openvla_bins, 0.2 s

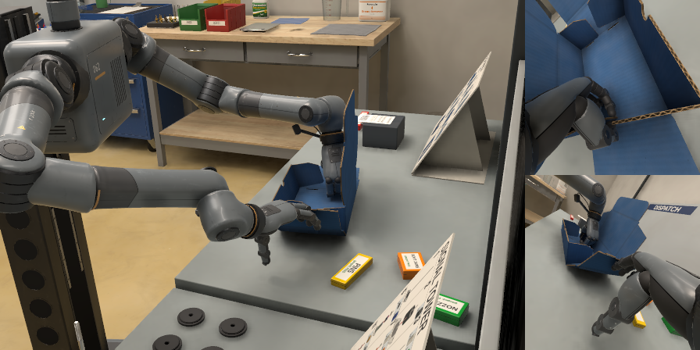R 48 132 1191, 31 67 67, 68 -65 34, 96, tips 17 -14 121, 29 107 123, 6 108 124, -18 108 121. L 186 47 1527, 12 73 67, -9 -67 74, 0, tips 13 -30 108, 24 -45 103, 6 -45 63, -14 -43 56. Base. Camera 1477, -5 -91 -41

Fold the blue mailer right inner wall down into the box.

129 124 135 133 135 132 255 128 128 128 128 128 128 128 128 128 128 128 128 128 129 128 129 127 130 1 128 128 128 128 128 128 128 128 128 128 128 128 128 128 128
